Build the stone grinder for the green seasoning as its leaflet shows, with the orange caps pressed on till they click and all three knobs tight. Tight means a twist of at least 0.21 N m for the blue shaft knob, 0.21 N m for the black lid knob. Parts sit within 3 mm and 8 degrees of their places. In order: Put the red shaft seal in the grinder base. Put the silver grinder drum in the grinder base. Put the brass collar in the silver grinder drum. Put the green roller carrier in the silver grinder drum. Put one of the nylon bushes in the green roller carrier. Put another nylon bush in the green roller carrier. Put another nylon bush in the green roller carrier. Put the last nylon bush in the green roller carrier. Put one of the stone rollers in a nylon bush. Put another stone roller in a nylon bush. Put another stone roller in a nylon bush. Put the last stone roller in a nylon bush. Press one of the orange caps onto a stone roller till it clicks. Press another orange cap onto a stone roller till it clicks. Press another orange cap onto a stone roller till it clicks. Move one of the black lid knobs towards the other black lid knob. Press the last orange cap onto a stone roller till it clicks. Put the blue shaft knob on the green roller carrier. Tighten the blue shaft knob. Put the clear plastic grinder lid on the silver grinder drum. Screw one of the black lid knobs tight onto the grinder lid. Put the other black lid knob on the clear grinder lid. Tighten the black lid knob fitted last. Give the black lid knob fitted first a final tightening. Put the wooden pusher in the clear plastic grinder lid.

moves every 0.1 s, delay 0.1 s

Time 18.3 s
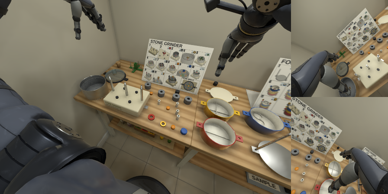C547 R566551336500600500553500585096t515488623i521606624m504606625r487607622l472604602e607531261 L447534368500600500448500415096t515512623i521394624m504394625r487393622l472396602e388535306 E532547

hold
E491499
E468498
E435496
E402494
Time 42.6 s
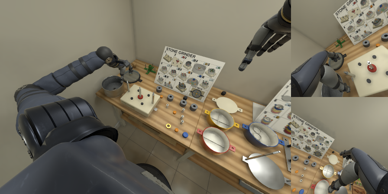C552 R580549327500600500564500577096t515488623i521606624m504606625r487607622l472604602e611530247 L468616384500600500457500410089t515505625i524401625m506401625r490460566l479461560e396581313 E540552

L465509519500496501500
L466513519501496500500
L466517517501497500500
L468519516500497500500
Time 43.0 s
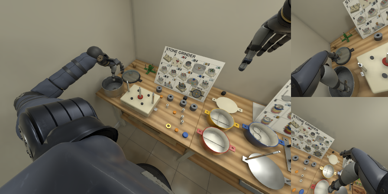C552 R580549327500600500564500577096t515488623i521606624m504606625r487607622l472604602e611530247 L453620392500600500462500407089t515505625i524401625m506401625r490460566l479461560e395585308 E540552

L472518514500497501500e499501496
L477514512500497501500e499500498
L483510509e499501499
L490507506501499500500e500501499
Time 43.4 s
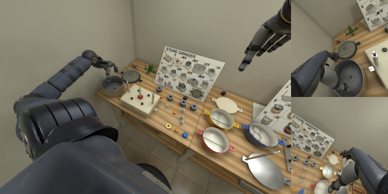C552 R580549327500600500564500577096t515488623i521606624m504606625r487607622l472604602e611530247 L440628398500600499466499406089t515505625i524401625m506401625r490460566l479461560e395587306 E540552

L496503503
hold
hold
hold
hold
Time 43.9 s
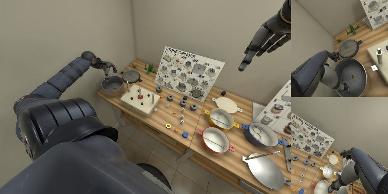C552 R580549327500600500564500577096t515488623i521606624m504606625r487607622l472604602e611530247 L439629399500600500467500406089t515505625i524401625m506401625r490460566l479461560e395587305 E540552

Li500499500
Lt500505499i500493498m500497499r500500503
Lt497516494i499482492m499487495r499496521l501503507
Lt500525487i498478488m498477489r497468545l498490533
Lt502524484i497481487m498476487r494428540l493452544
Lt500515488i498485489m499485491r498416514l489417516
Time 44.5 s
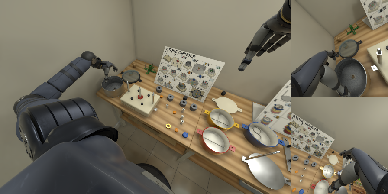C552 R580549327500600500564500577096t515488623i521606624m504606625r487607622l472604602e611530247 L439629399500600500467500406096t514521619i523385618m505388620r489455591l480463573e395587305 E540552

Lt500506494m499490493r501442493l493430492
Lt499502497i500496497l496461479
Lr501493496l500488489
Lt500496504i500507506m500507506r500506505l503504504
